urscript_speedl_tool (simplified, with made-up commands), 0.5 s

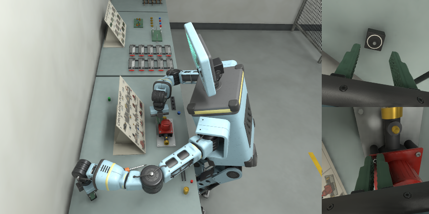R 44 1196 1071, 7 100 -6, 98 -6 16, 7. L -300 1196 590, 0 100 0, 61 0 -79, 50. Base. Camera 1260, 3 70 71, 100 -4 0

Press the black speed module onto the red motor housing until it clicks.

right: speedl(in_tool([-0.001, -0.001, -0.009, -0.08, -0.11, 0.01]), a=5)
right: rq_move(204)
left: speedl(in_tool([0.000, 0.000, 0.000, 0.00, 0.00, 0.00]), a=5)
left: rq_move(140)
set_base([0.000, 0.000, 0.000])
